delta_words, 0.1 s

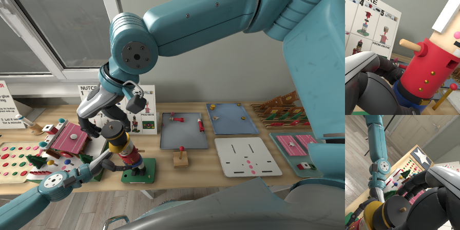R -163 257 177, 0 100 0, -99 0 -11, 64, tips 15 7 125, 24 87 126, 6 86 126. L -171 470 179, 94 35 0, -1 0 -100, 43, tips 15 -18 124, 24 -76 126, 6 -75 125. Base. Head -16 48. Camera 624, 0 74 67, 100 0 0

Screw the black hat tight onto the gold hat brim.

R right 1 down 1 away 1 ccw 24 open 1t500500500i500500500m500500500 L right 0 close 13t501488498i499506499m500506499 B500500500
